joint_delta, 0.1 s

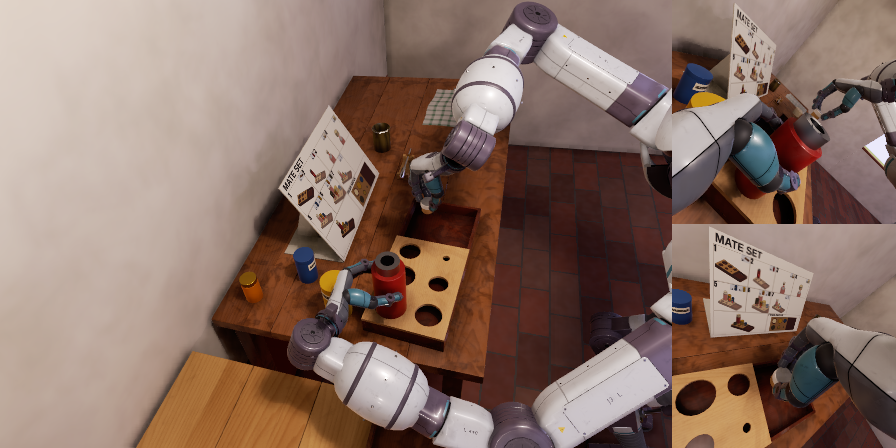R joints 151 25 -101 112 82 -105 126, 688 -17 222, -1 -1 -100, 71 -71 0, 26, tips 22 34 153, 30 81 154, 6 80 155. L joints 85 35 -25 70 125 -101 8, 741 210 149, -78 -57 -26, -59 81 0, 71, tips 21 -12 153, 30 -103 154, 6 -104 154. Torso joints 285. Base. Camera 525 887 1027, 31 -66 -69, -94 -31 -13

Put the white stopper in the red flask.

R504450514451501514467485t503530490i499479493m501489496 L499500500500500500500485t501469496i499521497m500513498 B500500500
